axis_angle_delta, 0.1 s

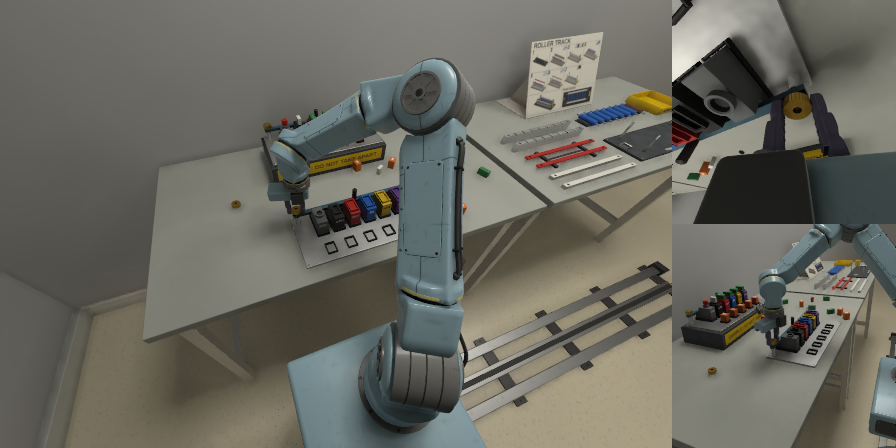R 534 71 67, 0 0 -100, 28 96 0, 27. Base. Head -20 50. Camera 12 157 616, 60 -23 -77, -35 -94 0

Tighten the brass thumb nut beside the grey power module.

position: -0.6 0.2 -0.2; rotation: 0.00 0.00 -1.00 25.0; gripper: 0.0
base: 0.0 0.0 0.0
